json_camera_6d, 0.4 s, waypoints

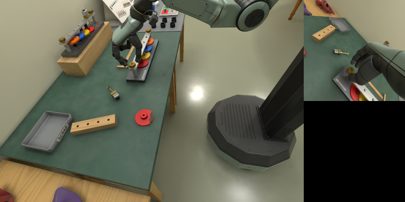R -86 -170 626, 15 61 78, -99 16 6, 33, tips 19 30 149, 31 82 150, 8 82 150, -13 49 79. Base. Camera 1310, -15 -61 -78
{"arm": {"position": [-0.086, -0.170, 0.626], "rotation": [0.089, 0.779, -0.620, -0.985, 0.161, 0.061], "gripper": 0.033, "thumb": [0.019, 0.030, 0.149], "index": [0.031, 0.082, 0.150], "middle": [0.008, 0.082, 0.150], "ring": [-0.013, 0.049, 0.079]}, "base": [0.000, 0.000, 0.000]}

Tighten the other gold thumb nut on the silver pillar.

{"arm": {"position": [-0.086, -0.171, 0.627], "rotation": [0.617, 0.560, -0.554, -0.773, 0.564, -0.291], "gripper": 0.037, "thumb": [0.020, 0.029, 0.149], "index": [0.031, 0.084, 0.150], "middle": [0.008, 0.084, 0.150], "ring": [-0.013, 0.049, 0.079]}, "base": [0.000, 0.000, 0.000]}
